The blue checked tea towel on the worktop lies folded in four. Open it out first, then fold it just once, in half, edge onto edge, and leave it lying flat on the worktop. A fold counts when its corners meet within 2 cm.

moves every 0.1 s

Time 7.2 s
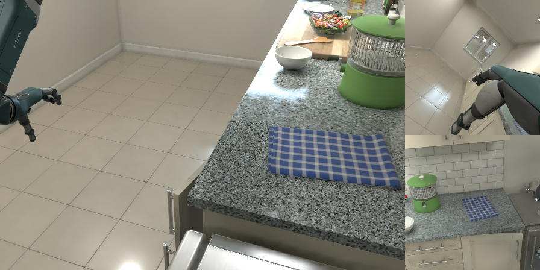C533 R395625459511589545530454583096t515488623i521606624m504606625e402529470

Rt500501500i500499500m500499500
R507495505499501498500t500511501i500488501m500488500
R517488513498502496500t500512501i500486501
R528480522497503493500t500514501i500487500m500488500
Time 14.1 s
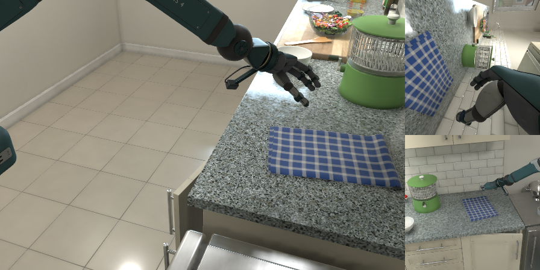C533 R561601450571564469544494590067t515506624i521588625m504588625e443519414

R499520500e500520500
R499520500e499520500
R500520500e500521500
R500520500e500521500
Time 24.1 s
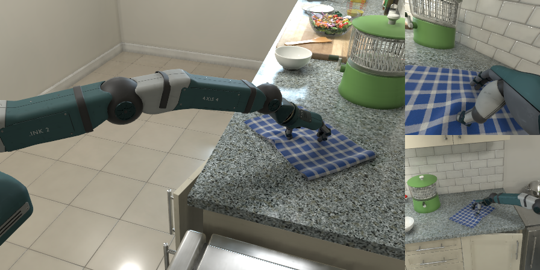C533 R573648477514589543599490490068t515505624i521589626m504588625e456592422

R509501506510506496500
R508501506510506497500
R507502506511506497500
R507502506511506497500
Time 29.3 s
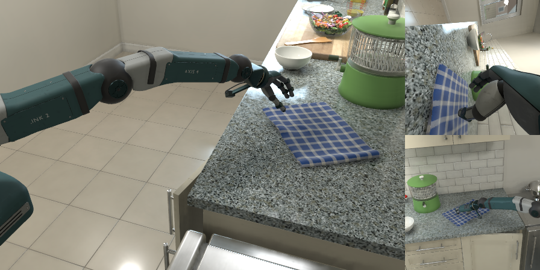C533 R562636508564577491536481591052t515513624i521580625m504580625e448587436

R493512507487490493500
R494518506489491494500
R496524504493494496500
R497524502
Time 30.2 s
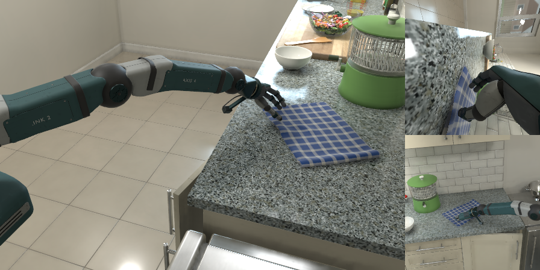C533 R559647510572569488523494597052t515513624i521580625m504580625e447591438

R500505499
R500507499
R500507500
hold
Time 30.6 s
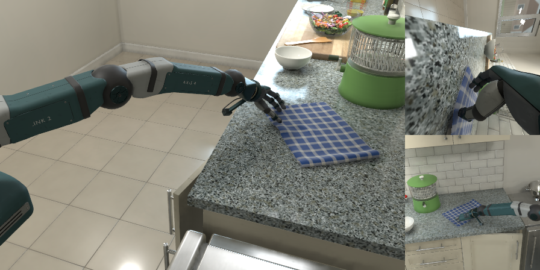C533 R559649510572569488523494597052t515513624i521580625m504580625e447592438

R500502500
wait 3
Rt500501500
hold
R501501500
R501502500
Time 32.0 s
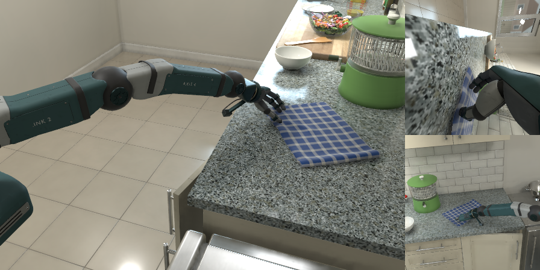C533 R559649510572569488523493597046t515516624i520578625m504577625e447593438

Rt501504500i501495500m500495500
Rt501504500i501495500m500495500
Rt500504500i501495500m500495500
Rt500504500i500495500m500495500
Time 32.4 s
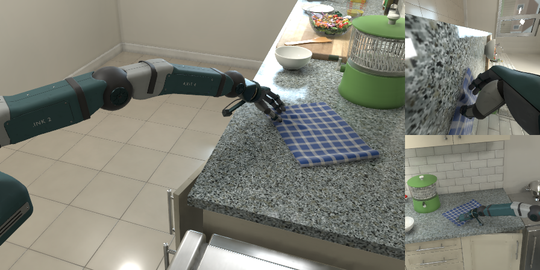C533 R559649510572569488523493597038t515519624i521575625m504571625e447593438

Rt500504500i500495500m500495500
Rt501505500i501494500m500495500
Rt501505500i501494500m500495500
Rt501505500i501494500m500495500
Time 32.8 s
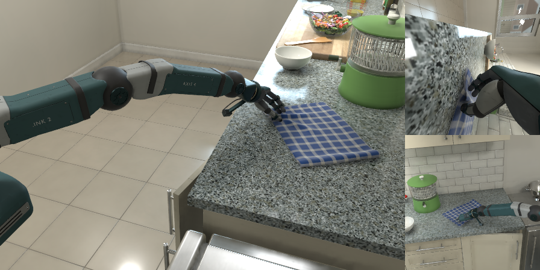C533 R559649510572568488523493597029t515524624i521571626m504565625e447593438

Rt500505500i500493500m500495500
Rt500505500i500492499m500495500
Rt500505500i501492499m500495500
Rt500505500i501492499m500495500
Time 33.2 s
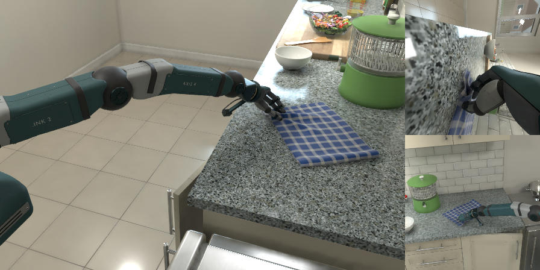C533 R559649510572568488523493597018t515529625i520565626m504558625e447593438

Rt500505500m500495500
Rt500506500i500493500m500495500
Rt501506500i500494500m500495500
Rt501507500i500499500m500495500
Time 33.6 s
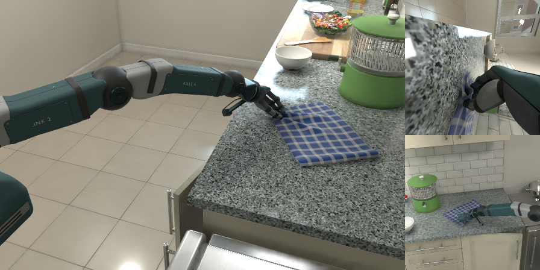C533 R559649510572568488523493597007t514534625i521560626m504553626e447593438

Rt501507500i500500499m500495500
Rt501508499m500495499
Rt501510499m500496499
Rt501510497i500495499m500497498
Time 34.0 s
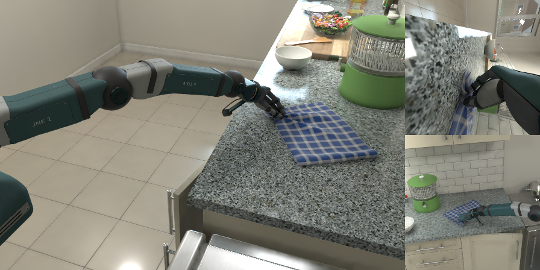C533 R559649510572568488523493597003t515538626i520561626m504550626e447593438

Rt502523491i500486495m501492495
Rt505536481i499476490m501487492
Rt506543474i499472486m501483490
hold
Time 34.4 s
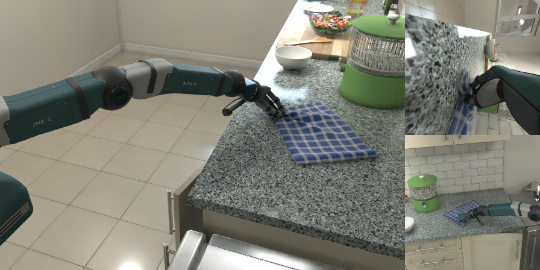C533 R559648510572568488523493597000t516540625i523555624m505551627e447593438

Ri496477488
hold
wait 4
R501493494501501500500
R501483489503503500500
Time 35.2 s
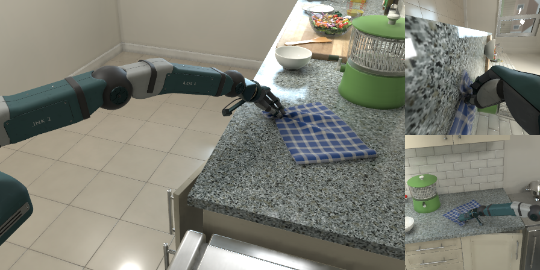C533 R559648509572569488523493597000t515541625i521555624m505551627e447591438

R501474485504503499500
R499472485504503499500t506541475
R499472486503503499500
R499476489503502499500
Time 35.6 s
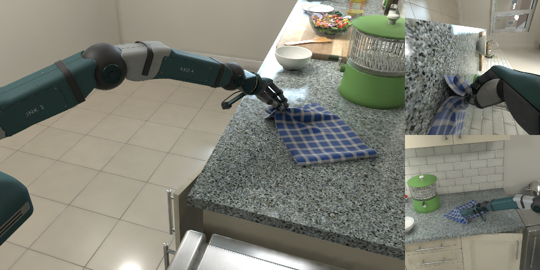C533 R559638503572568488527487595000t515541625i521555624m505551627e446577435

R499484493
R500493498501501500500
hold
hold
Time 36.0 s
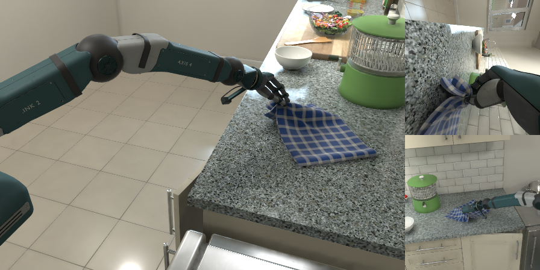C533 R559634502572568489529485595000t515541625i521555624m505551627e445573433

hold
R499500500
hold
R500503503499499500500
R501510509498498500500
R501517514497497501500
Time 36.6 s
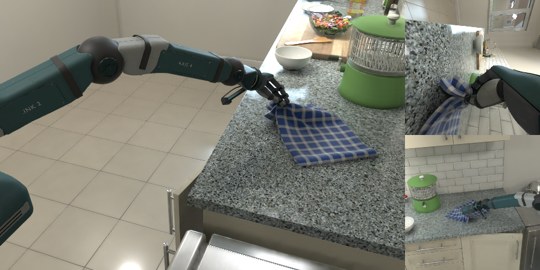C533 R559635503572568489528487595000t515541625i521555624m505551627e445576434

R501519515496497501500
R501518513496497501500
R501519512497497501500
R501519510498498500500
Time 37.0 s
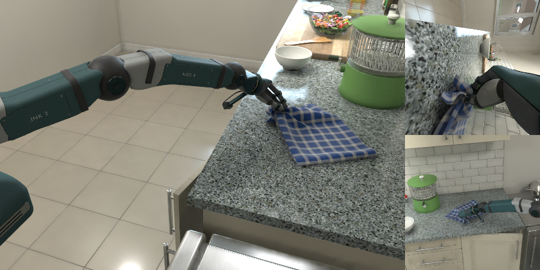C533 R560643509572569488524492597000t515541625i521555624m505551627e447588437

R500517506499499500500
R500512502
R500507501
hold
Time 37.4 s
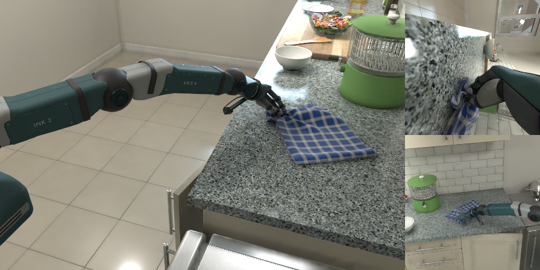C533 R560647510572569488523493597000t515541625i521555624m505551627e447594438

hold
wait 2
Rt505537479i498480490m501485491
Rt502515492i499496497m499501496
Rt501485499i499517501m500520499
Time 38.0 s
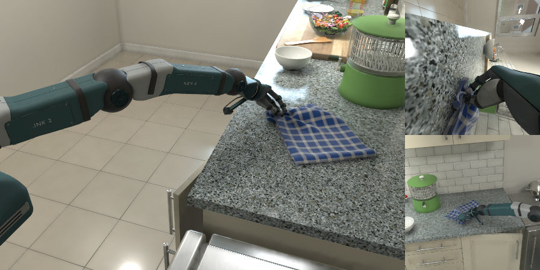C533 R560648510572568488523493597000t514541624i522555624m502552626e447594438

Rt501471500i499526501m501525499
Rt502466501i500527501m502523500
Rt501472499i500514500m501515499
Rt501482498i500504500m500507500
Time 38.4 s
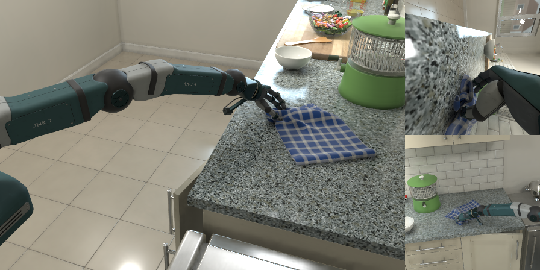C533 R560648510572569488523493597055t515510624i521583625m504579625e447594438

Rt501489498i500499500
Rt500496500
Rt500516501i500492500m500496499
Rt501533498i500483498m500491498
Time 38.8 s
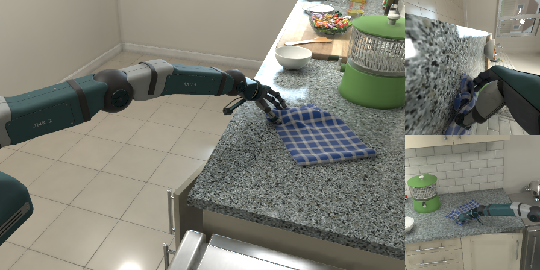C533 R560648510572569488523493597061t515504623i521580625m504581625e447594438

Rt503544492i499476495m501487497
Rt502531493i499481496m500487498
Rt501513497m500489499
Rt500498502i500497501m500493501
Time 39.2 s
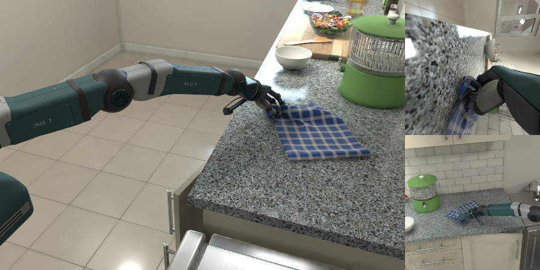C533 R560648510572569488523493597008t517540619i520560622m504566622e447594438

Rt499494503i501499502
Rt499493502m500498501
Rt499495502m500498501
R500500500t500496502
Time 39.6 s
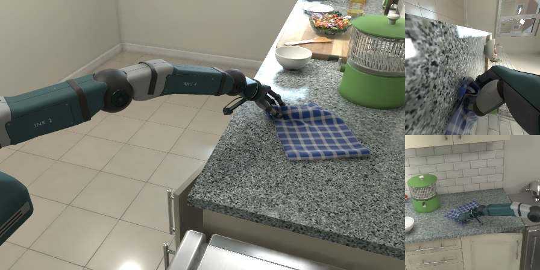C533 R560648510572569488523493597013t515533622i521560624m504562624e447594438

R500495499t500497502i500501501
R499490499
R499487499m500499500
R499488500i500499500
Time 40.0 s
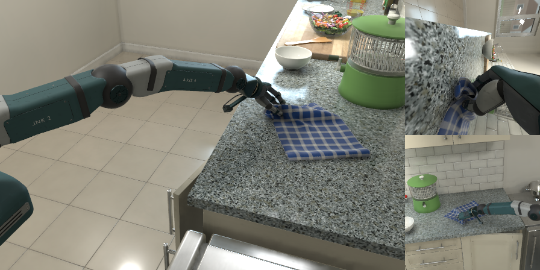C533 R560645510572569488523493597016t515530624i521561625m504561624e447591438

R500492500
Rm500499501
hold
hold
Rt500499500
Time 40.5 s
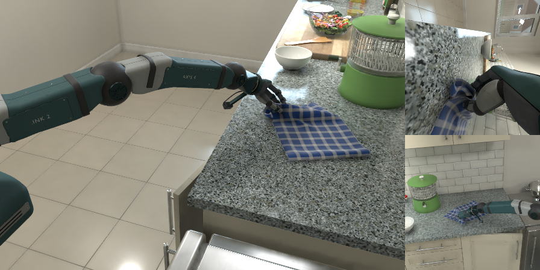C533 R560643510572569488523493597015t515530624i521560625m504560625e447590438

Rt500495501i500505501m500505501
Rt500487501i500515501m500516501
Rt500482500i500521500m500520500
Ri500517500m500517499
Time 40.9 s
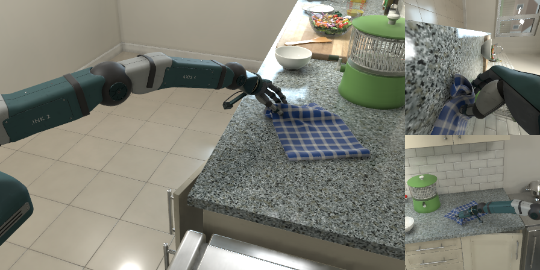C533 R560643510572569488523493597045t515516625i521577626m504577626e447590438

hold
hold
hold
Rt500499500
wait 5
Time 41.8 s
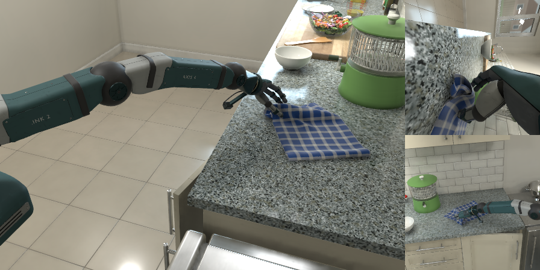C533 R560643510572569488523493597057t515511624i521582626m504583625e447590438

R499489493500501500500
R501480483500502501500
R507479468500505502500
R514489457500507503500
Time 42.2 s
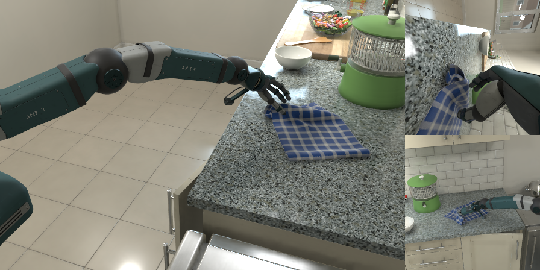C533 R561637501570570485527494596057t515511624i521582626m504583625e447581435

R519496449501509503500
R519501447501509504500
R517508452500508504500
R515518461500507503500
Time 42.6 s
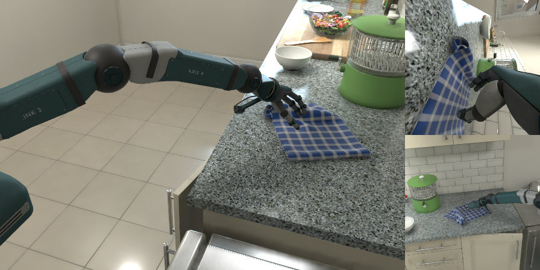C533 R568639481564573477539494592057t515511624i521582626m504583625e450576427

R511525475
R506525487500502500500
R502515497
hold
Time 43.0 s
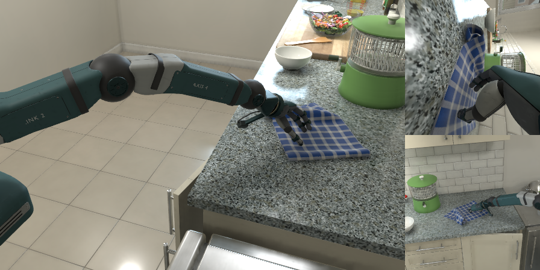C533 R570647477563574476541494591057t515511624i521582626m504583625e452580425

R500499500500500500500
R500499500
hold
R500501500
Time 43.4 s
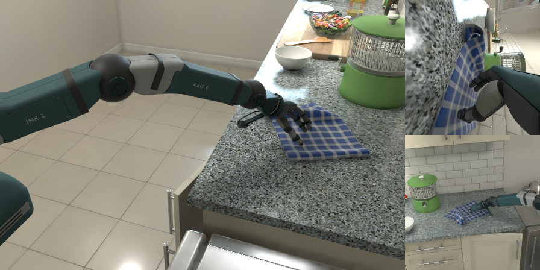C533 R570647477563574476541494591057t515511624i521582626m504583625e452581425

R500503500
R499505500
R499507500
R500506500
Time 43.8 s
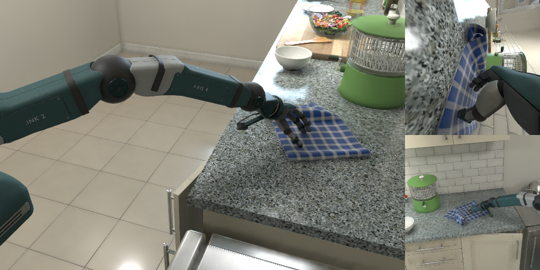C533 R570649476563574476541494591057t515511624i521582626m504583625e452581425

R500504500
R500502500
Ri500501499
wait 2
R501502500t501500500
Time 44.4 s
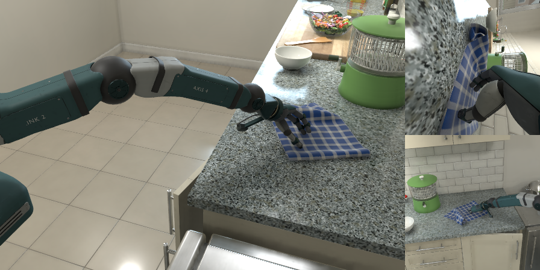C533 R570649476563574476541494591057t514511624i521583625m504583625e452582426

hold
hold
R500502501
Ri501500501
Rt502500501
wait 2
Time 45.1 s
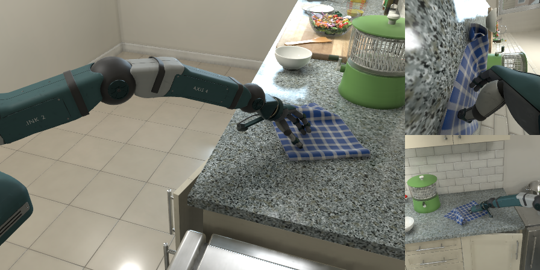C533 R570649477563574476541494591057t514510625i521582626m504583625e452582426

R498502489500501500500
R496501477500503500500t503500500
R494501468500504501500t502501500i500498500m500499500
R494499468500504501500t501505499i500494499m500497499
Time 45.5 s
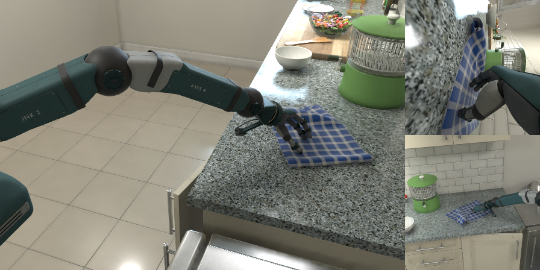C533 R568649468562574474545494589055t515513625i521583626m504582625e452576423

R495491479t501507499i500493499m500496499
R497481490t501505500i500494500m500496500
R499475497t500495500i500504500m500503500
R500477498
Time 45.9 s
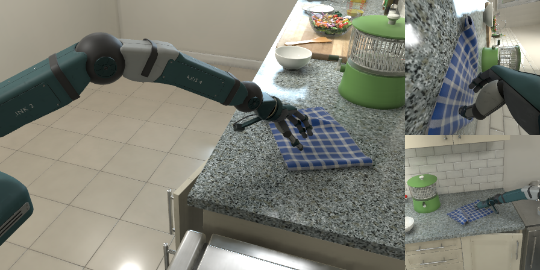C533 R567642464562574473546494589050t515515624i521579625m504581625e450568420

R500487499i500505500m500504500
hold
R500500500
hold
R499500502t500506500i500495500m500494500
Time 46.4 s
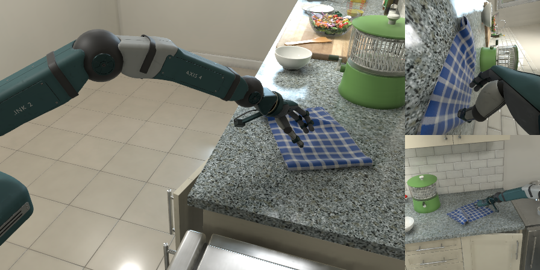C533 R567640464562574473546494589056t515511624i521583625m504583625e449566420

R496500514500498500500m500490500
R493499528501497500500t500506500i500495500m500496500
R490497542501495501500t500504500i500495500m500496500
R487494550502494501500t500504500i500495500m500497500
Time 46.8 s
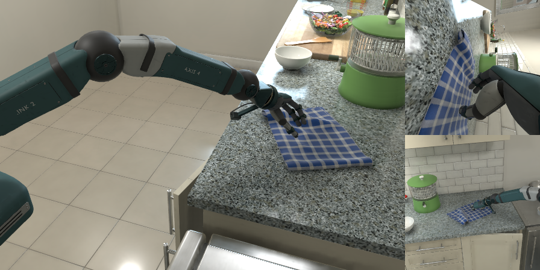C533 R564639476562575477541494591042t515518624i521576625m504575625e448568423

R485494552502494501500i500496500
R484497551502494501500t500507499i500495499
R487506545501495501500t500501500i500499500
R490516535501496501500t500507499i500495500m500497500
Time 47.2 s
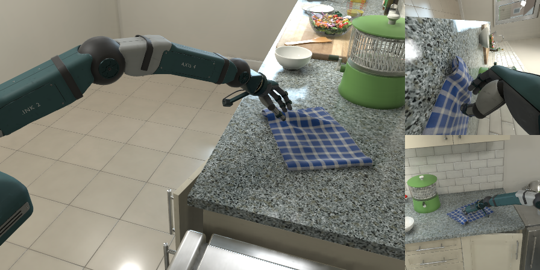C533 R559639495563576483535493594034t515523624i521572625m504573625e446574431

R495522520t500498501i500501501m500500501
R497523509
R499515502m500501500
R499507501500500500500
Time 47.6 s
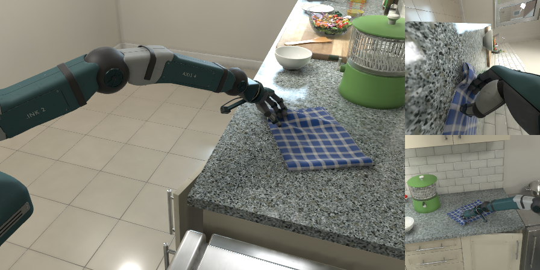C533 R558647499563576484534492594036t515521625i521572626m504572625e447580434

hold
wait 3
R500502500
R500504501
R500506501
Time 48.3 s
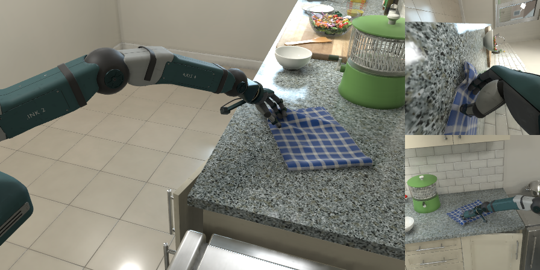C533 R558648499562577484533492594036t515521625i521572626m504572625e447581434

R500506501
R500504500
hold
R500502500t500500499
hold
Ri500501499
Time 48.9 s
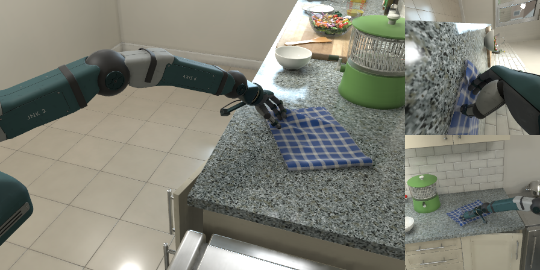C533 R558649499563576484533492594036t514521624i521572626m504572625e447582434

Rt501500500
Rt501504500i500495500m500495500
Ri500497500
Ri500496500m500495500
Rt500503500i500495500m500495500
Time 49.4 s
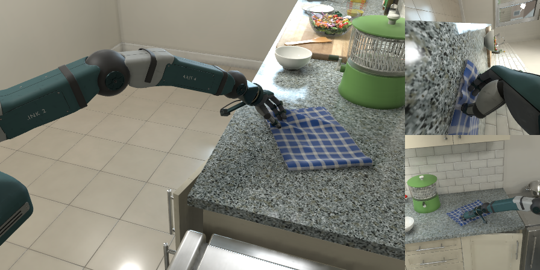C533 R558649499563576484533492594030t515524624i521570625m504567625e447582434

Rt500503500m500495500
Rt501503500i500495500m500495500
Rt501504500i500494500m500495500
Rm500495500
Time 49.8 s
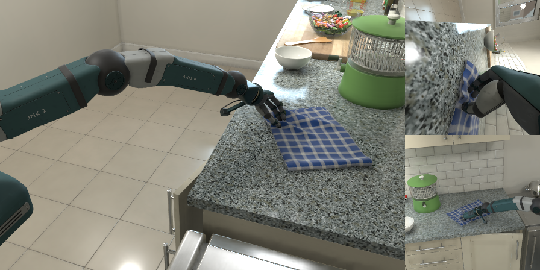C533 R558649500563576484533492594022t515526624i521566626m504561625e447582434

Rt500504500i501494500m500495500
Rt500504500i501493499m500495500
Rt500504500i500492499m500495500
Rt501505500i500493499m500495500
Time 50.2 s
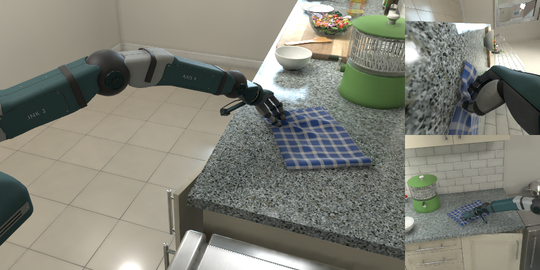C533 R558649500563576484533492594013t514530624i521560626m504555625e447582434

Rt501505500i500494500m500495500
Rt501505500i500494500m500495500
Rt501506500i500498499m500494500
Rt501507500
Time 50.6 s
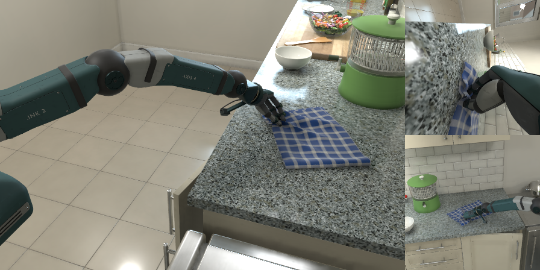C533 R558649500563576484533492594005t514533625i521557627m504550626e447582434

Rt501508499
Rt501505499i500497499
Rt501509497i500493498m500496497
Rt503520492i499486495m501492495
Rt505534485i498478491m501488493
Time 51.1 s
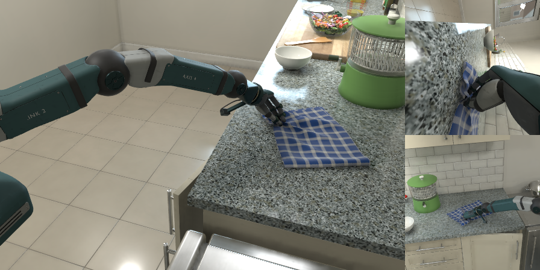C533 R558649500563576484533492594001t514536625i521555625m504548626e447582434

Rt507542477i498473486m502484491
Rt507542476
Rt506543476
Rm502483489
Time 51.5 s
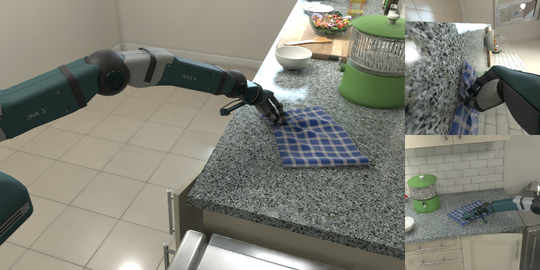C533 R558649500563576484533492594000t514536625i521551624m504550627e447582434

hold
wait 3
R500494496501500498500
R499485492502501497500
R499478491503501496500
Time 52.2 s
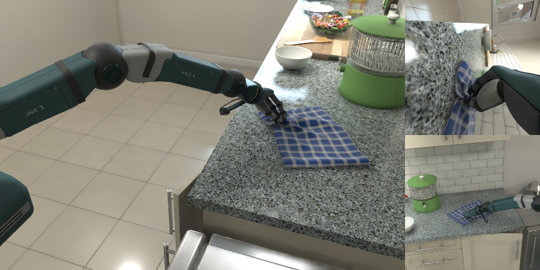C533 R557645498565575485534489594000t514536625i521551624m504550627e447578433

R499478492503501496500
R500486496
hold
hold
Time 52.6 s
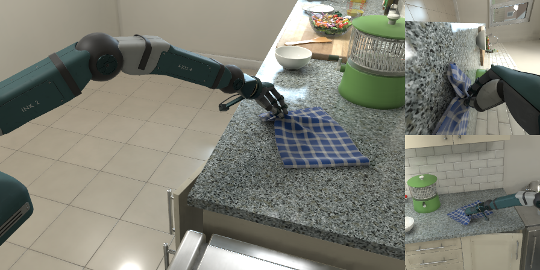C533 R558640496567573486534487593000t514536625i521551624m504550627e445572432

hold
hold
R500505502499500501500
R500510504498499502500
R500514505498499503500
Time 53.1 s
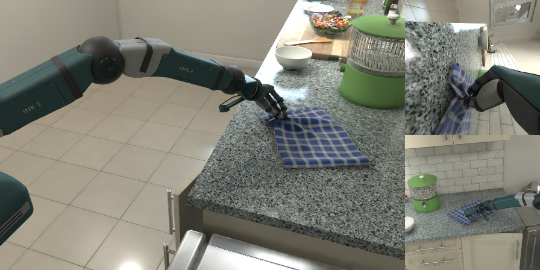C533 R558643497565574485534489594000t514536625i521551624m504550627e446574432

R500514505498500503500
R500512505499500503500
R499511505499499502500
R499507503499499501500
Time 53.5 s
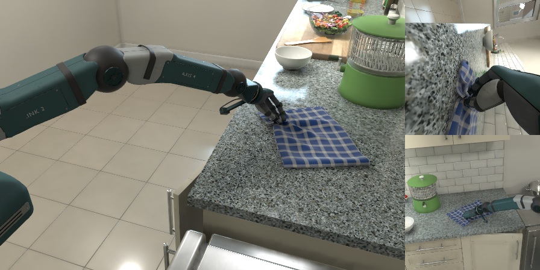C533 R557648499563576484533492594000t514536625i521551624m504550627e447579434

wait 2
R500500501
Rt507542477
Rt505530486i499487493m501492493
Rt502504497i500508500m500513500
